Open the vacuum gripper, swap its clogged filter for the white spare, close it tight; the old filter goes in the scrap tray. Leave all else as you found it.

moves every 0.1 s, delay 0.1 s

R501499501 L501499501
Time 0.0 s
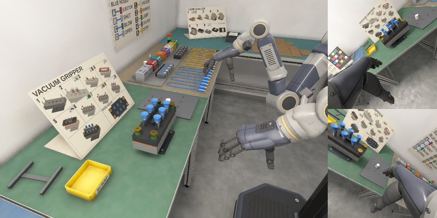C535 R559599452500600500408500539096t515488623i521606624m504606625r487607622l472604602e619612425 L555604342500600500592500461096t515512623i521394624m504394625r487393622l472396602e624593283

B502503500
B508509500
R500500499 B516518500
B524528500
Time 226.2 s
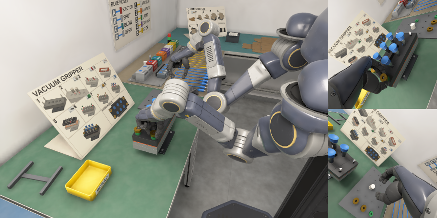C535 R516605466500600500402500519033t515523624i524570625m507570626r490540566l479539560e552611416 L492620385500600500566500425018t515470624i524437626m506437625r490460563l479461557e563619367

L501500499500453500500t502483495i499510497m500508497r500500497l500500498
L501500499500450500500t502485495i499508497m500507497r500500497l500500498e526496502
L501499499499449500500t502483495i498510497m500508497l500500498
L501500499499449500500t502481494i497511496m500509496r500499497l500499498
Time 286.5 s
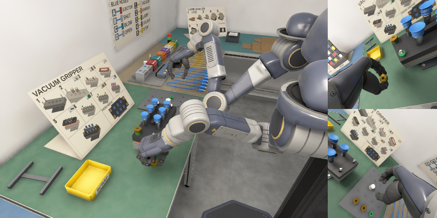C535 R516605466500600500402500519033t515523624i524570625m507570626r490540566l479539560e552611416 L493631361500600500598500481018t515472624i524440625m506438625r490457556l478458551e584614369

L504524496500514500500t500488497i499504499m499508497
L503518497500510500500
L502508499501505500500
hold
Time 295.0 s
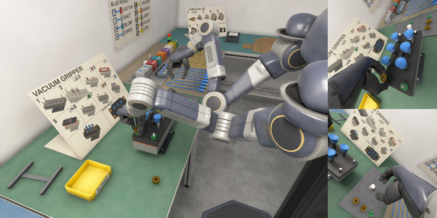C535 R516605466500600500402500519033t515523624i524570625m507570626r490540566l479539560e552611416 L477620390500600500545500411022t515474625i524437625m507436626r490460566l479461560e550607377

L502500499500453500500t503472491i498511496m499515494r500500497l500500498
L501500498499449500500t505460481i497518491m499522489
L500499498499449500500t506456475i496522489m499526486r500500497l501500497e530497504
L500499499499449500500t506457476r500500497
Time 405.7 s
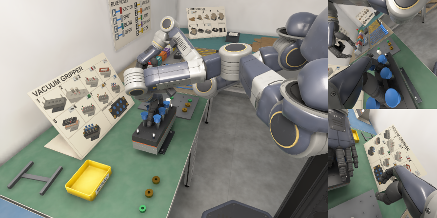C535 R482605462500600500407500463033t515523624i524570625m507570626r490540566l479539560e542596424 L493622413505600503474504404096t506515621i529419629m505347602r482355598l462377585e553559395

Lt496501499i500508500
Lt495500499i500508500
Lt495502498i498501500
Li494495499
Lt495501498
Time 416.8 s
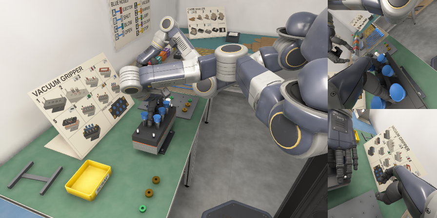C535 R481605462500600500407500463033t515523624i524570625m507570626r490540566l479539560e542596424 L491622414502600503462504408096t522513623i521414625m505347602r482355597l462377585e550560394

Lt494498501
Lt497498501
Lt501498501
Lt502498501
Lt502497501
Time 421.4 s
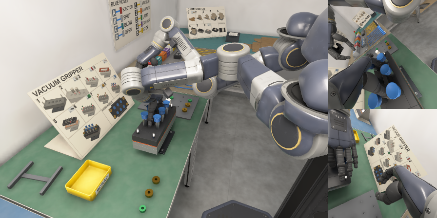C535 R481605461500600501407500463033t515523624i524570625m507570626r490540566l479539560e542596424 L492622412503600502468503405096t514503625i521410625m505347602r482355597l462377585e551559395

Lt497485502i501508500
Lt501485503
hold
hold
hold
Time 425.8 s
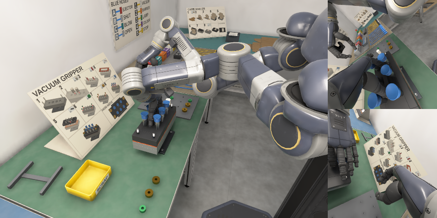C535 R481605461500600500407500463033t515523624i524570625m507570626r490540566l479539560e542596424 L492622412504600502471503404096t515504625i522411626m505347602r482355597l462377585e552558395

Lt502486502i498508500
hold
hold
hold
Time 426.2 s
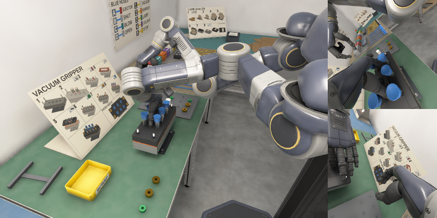C535 R481605462500600500407500463033t515523624i524570625m507570626r490540566l479539560e542596424 L492622412504600502471503404096t516504625i521412626m505347602r482355597l462377585e552559395

L501500500
hold
L501500499
L501500499
L500500498
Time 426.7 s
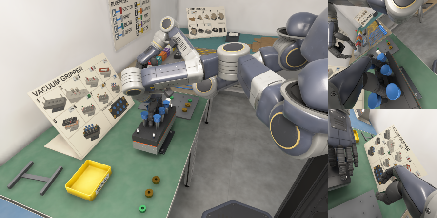C535 R481605462500600500407500463033t515523624i524570625m507570626r490540566l479539560e542596424 L492622412504600502471503404096t516503625i521411626m505347602r482355597l462377585e552559395

hold
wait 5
L500499499
L501497499
L501496499
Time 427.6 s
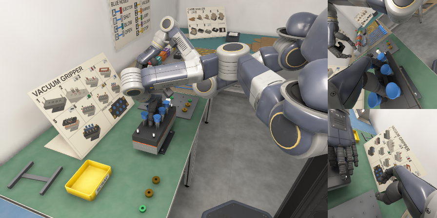C535 R481605462500600500407500463033t515523624i524570625m507570626r490540566l479539560e542596424 L492622412504600502471503404096t516502625i521410626m505347602r482355597l462377585e551559395

L501495499
L501493499
L501493499
L501494499
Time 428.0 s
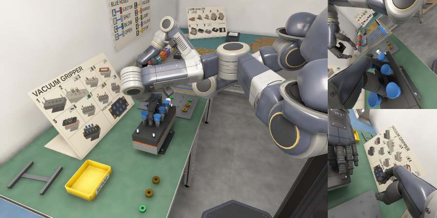C535 R481605462500600500407500463033t515523624i524570625m507570626r490540566l479539560e542596424 L492620412504600502471503404096t516501625i521410626m505347602r482355597l462377585e552558395

L501494499
L501492499
L501493499
L501495499
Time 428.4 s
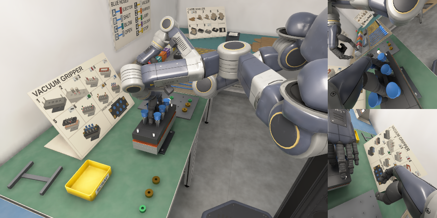C535 R481605462500600500407500463033t515523624i524570625m507570626r490540566l479539560e542596424 L492619412504600502471503404096t516501625i521409626m505347602r482355597l462377585e552557395

hold
hold
hold
L501496499
L501493499
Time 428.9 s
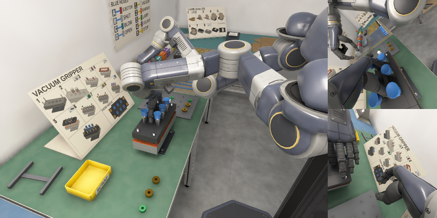C535 R481605462500600500407500463033t515523624i524570625m507570626r490540566l479539560e542596424 L492618412504600502471503404096t516501625i520409626m505347602r482355597l462377585e552557395

L501491499
L501492499
L501492499
L501492499
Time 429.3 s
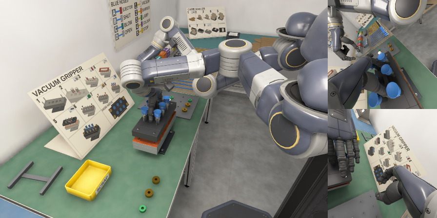C535 R481605462500600500407500463033t515523624i524570625m507570626r490540566l479539560e542596424 L492615412504600502471503404096t516501625i520409626m505347602r482355597l462377585e552556395

L501492499
L501492499e498494499
L501492499
L501492499
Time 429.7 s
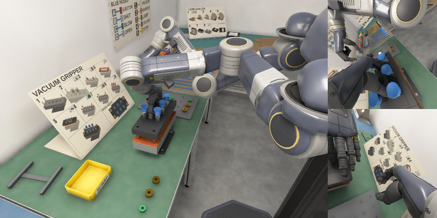C535 R481605462500600500407500463033t515523624i524570625m507570626r490540566l479539560e541596424 L492613412504600502471503404096t516501625i520410626m505347602r482355597l462377585e552554395

L500491499
L500492499
L501492499
L501492499
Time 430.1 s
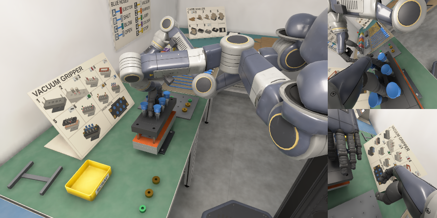C535 R481605462500600500407500463033t515523624i524570625m507570626r490540566l479539560e541596424 L492610412504600502471503404096t516501625i520409626m505347602r482355597l462377585e552553394

L501492499
L501493499
L501495499
hold
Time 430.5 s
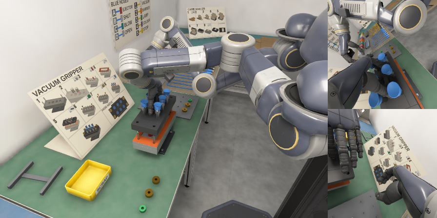C535 R481605462500600500407500463033t515523624i524570625m507570626r490540566l479539560e541596424 L492608412504600502471503404096t517501625i520409626m505347602r482355597l462377585e553552394

hold
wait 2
L500496497
L500495495
L499494494
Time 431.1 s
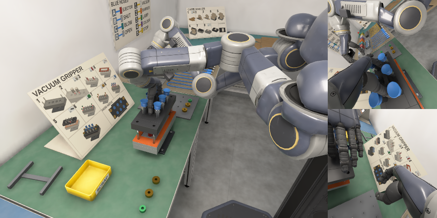C535 R481605462500600500407500463033t515523624i524570625m507570626r490540566l479539560e541596424 L491607411504600502471503404096t517501625i520409626m505347602r482355597l462377585e552552394

L499494494
L498495492
L497496489e492497498
L496497488
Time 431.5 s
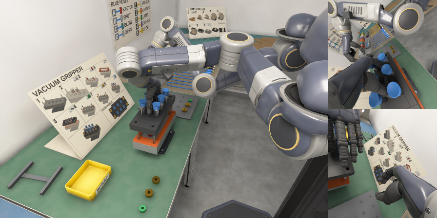C535 R481605462500600500407500463033t515523624i524570625m507570626r490540566l479539560e541596424 L490605408504600502471503404096t517501625i520409626m505347602r482355597l462377585e551551394

L496497488
L496497488e492496498
L496496487e491491497
L495496483e487488495
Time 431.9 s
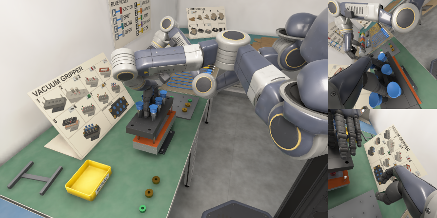C535 R481605462500600500407500463033t515523624i524570625m507570626r490540566l479539560e541596424 L488605404504600502471503404096t517501625i520409626m505347602r482355597l462377585e548550393

L493498479e484487493
L492498477e483486492
L492498476
L493498477e483493492
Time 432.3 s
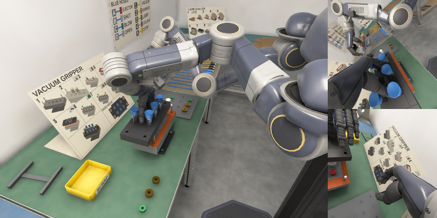C535 R481605462500600500407500463033t515523624i524570625m507570626r490540566l479539560e542596424 L485605395504600503471504404096t517501625i520409626m505347602r482355597l462377585e543544391

L493498477e483492491
L493497477e483492491
L493498476
L492498477e482493489
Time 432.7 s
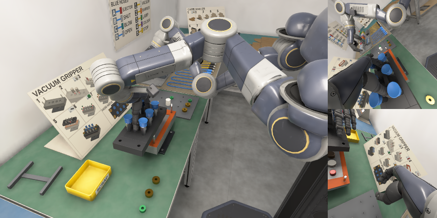C535 R481605462500600500407500463033t515523624i524570625m507570626r490540566l479539560e541596424 L481605384504600503471504404096t517501625i520409626m505347602r482355597l462377585e536541387

L492499477e482489487
L492497477
L493497477e483500489
L493498477
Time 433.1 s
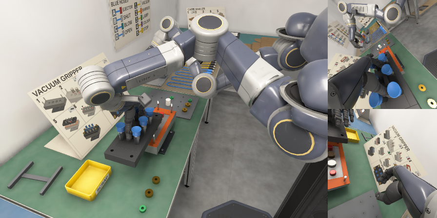C535 R481605462500600500407500463033t515523624i524570625m507570626r490540566l479539560e542596424 L477605374504600502471503404096t517501625i520409626m505347602r482355597l462377585e529538383

L493499477e483496487
L492499477e482491484
L492498477
L493498477e484501487
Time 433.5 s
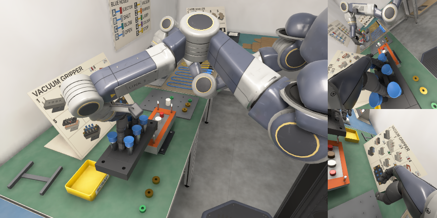C535 R481605462500600500407500463033t515523624i524570625m507570626r490540566l479539560e541596424 L473605364504600503471504404096t517501625i520409626m505347602r482355597l462377585e522536377

L493498478
L494500480
L496504482e487499487
L496506484e488494485
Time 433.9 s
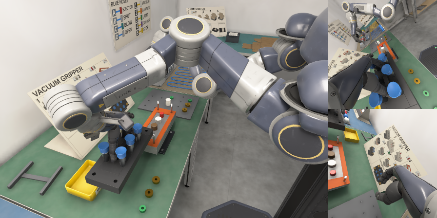C535 R481605462500600500407500463033t515523624i524570625m507570626r490540566l479539560e541596424 L470606355504600502471503404096t517501625i520409626m505347602r482355597l462377585e515537372

L496505485
L496505484
L496506485
L498510490e491507492
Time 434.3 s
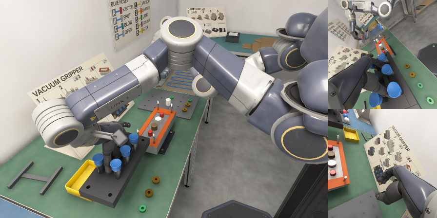C535 R481605461500600500407500463033t515523624i524570625m507570626r490540566l479539560e541596424 L467610348504600502471503404096t517501625i520409626m505347602r482355597l462377585e510537367

L500514494
L500516495
L500516496
L500516497
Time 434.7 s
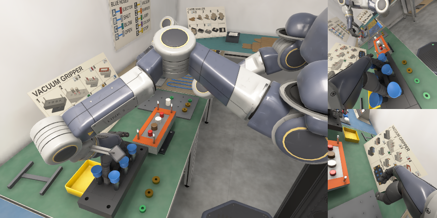C535 R481605461500600500407500463033t515523624i524570625m507570626r490540566l479539560e541596424 L466617345504600502471503404096t517501625i520409626m505347602r482355597l462377585e507541364

L501516497
L501514498e495508496
L501512499
L502511500
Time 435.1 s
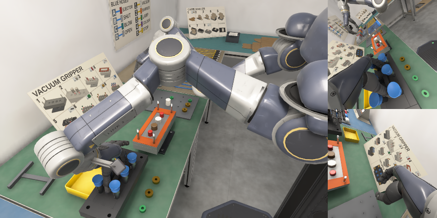C535 R481605461500600501407500463033t515523624i524570625m507570626r490540566l479539560e541596424 L466624344504600502471504404096t517501625i520409626m505347602r482355597l462377585e505546363

L502512500
L501512500
L501511500
L501511499
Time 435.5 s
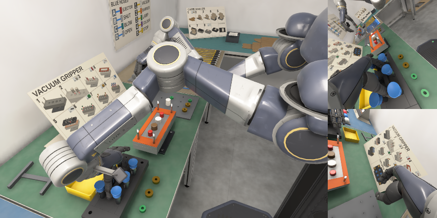C535 R481605461500600500407500463033t515523624i524570625m507570626r490540566l479539560e542596424 L466631344504600502471503404096t517501625i520409626m505347602r482355597l462377585e504550363

L502512499e497507497
L501511500
L501510501
L501506500
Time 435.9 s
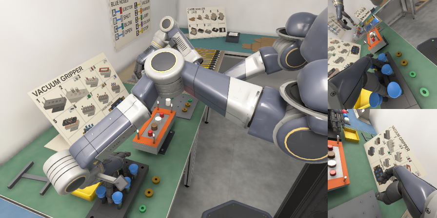C535 R481605461500600501407500463033t515523624i524570625m507570626r490540566l479539560e542596424 L466637344504600502471503404096t517501625i520409626m505347602r482355597l462377585e503553362

hold
hold
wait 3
L502497501
hold
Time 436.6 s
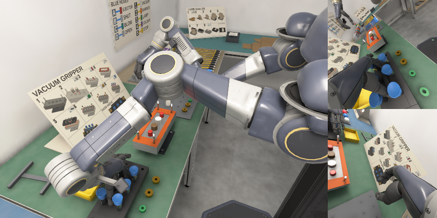C535 R481605461500600500407500463033t515523624i524570625m507570626r490540566l479539560e542596424 L466638344504600502471503404096t517501625i520409626m505347602r482355597l462377585e503555362

hold
hold
L501499500
L501501500
L501502500
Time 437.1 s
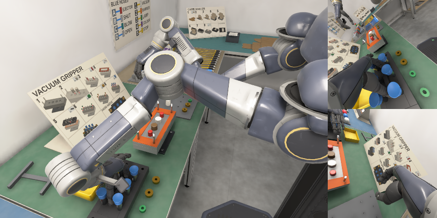C535 R481605461500600500407500463033t515523624i524570625m507570626r490540566l479539560e542596424 L466639344504600502471503404096t517501625i520409626m505347602r482355597l462377585e503555362

L501502500
L502502500
L502502500
L501502501
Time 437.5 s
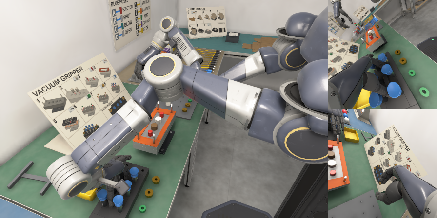C535 R481605461500600500407500463033t515523624i524570625m507570626r490540566l479539560e542596424 L466641344504600502471503404096t517501625i520409626m505347602r482355597l462377585e503556362

L501502500
hold
hold
hold
R503500486500505500500t500499500i500501500m499501500
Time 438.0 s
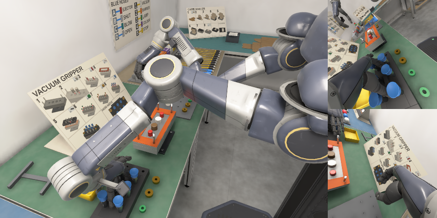C535 R481605462500600500407500463033t515523624i524570625m507570626r490540566l479539560e542596424 L466642344504600502471503404096t517501625i520409626m505347602r482355597l462377585e503557362

R505502473500510500500
R506502468500511500500
R505502468500511500500
R505502469500511500500
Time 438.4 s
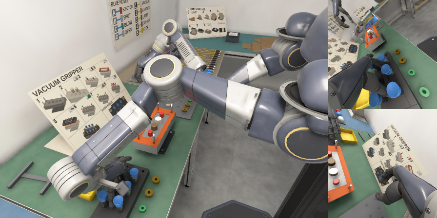C535 R482606452500600500403500474034t515522624i524571625m506571626r490540566l479539560e544601416 L466642344504600502471503404096t517501625i520409626m505347602r482355597l462377585e503557362

R506502470500511500500
R506501470500511500500
R506501469500511500500e512509475
R506502469500511500500 Le499498498
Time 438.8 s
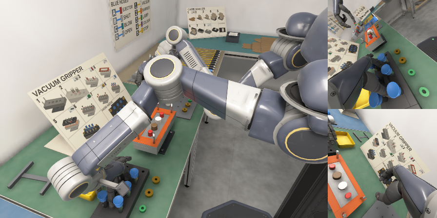C535 R484607438500600501400500491034t515522624i524571625m506571626r490540566l479539560e550607405 L466642344504600502471503404096t517501625i520409626m505347602r482355597l462377585e503557362

R505502470499511500500
R505504475500510500500
R506507480500508500500
R506509482500507500500
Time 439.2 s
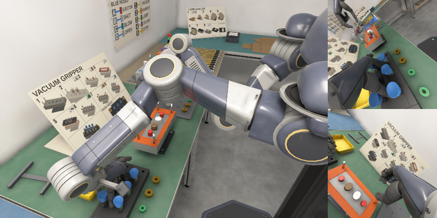C535 R486608425499600501400499508034t515522624i524571625m506571626r490540566l479539560e557611395 L466642344504600502471503404096t517501625i520409626m505347602r482355597l462377585e502556361

R506508481500507500500
R506508481500507500500
R506508481500507500500
R506509481500507500500
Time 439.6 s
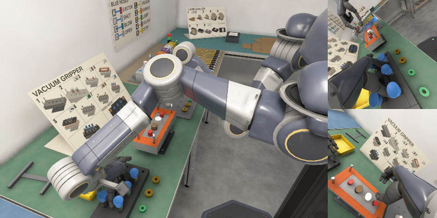C535 R488612417499600501402499519034t515522624i524571625m506571626r490540566l479539560e563615391 L466642344504600502471503404096t517501625i520409626m505347602r482355597l462377585e502556361

R506509481500508500500
R506508481500508500500
R506508483500506500500
R504504490500504500500
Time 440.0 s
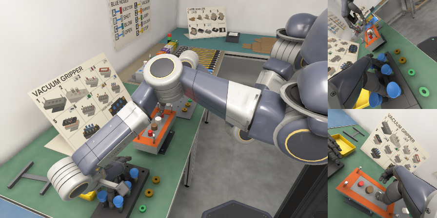C535 R490617408500600501405499531034t515522624i524571625m506571626r490540566l479539560e570619389 L466642344504600502471503404096t517501625i520409626m505347602r482355597l462377585e502556361

R502501497
hold
hold
hold
